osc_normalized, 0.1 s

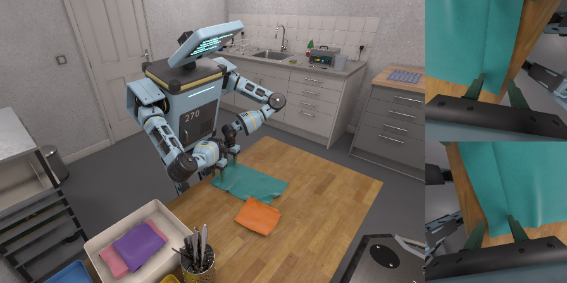R 224 -14 787, 6 1 -100, 98 17 7, 50. L 191 132 787, 4 1 -100, -98 -17 -4, 50. Base. Camera 917 -710 1651, -61 58 -54, 71 70 -4

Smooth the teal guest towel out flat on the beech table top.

[-0.008, -0.001, -0.027, 0.001, -0.019, -0.001, 0.10, -0.011, 0.000, -0.026, 0.001, -0.020, 0.001, 0.10, 0.000, 0.000, 0.000]
